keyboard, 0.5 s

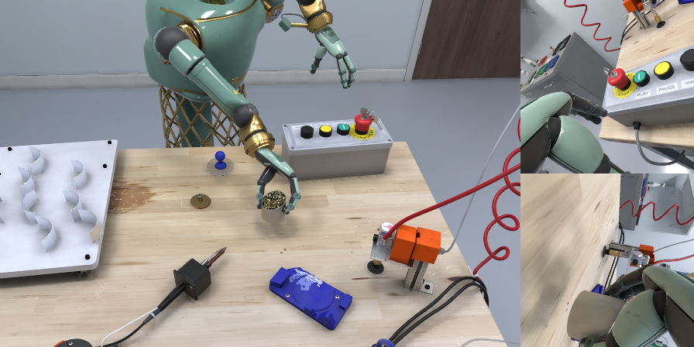R 35 648 645, -19 64 -75, 95 -7 -31, 41, tips 13 10 104, 18 65 105, 3 63 105. L 174 544 986, 0 100 0, -75 0 67, 81, tips 13 10 103, 18 -89 104, 3 -89 105. Camera 1575, 1 66 75, 100 -1 0

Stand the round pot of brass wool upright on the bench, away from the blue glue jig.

R> a6 f11 w42 x15
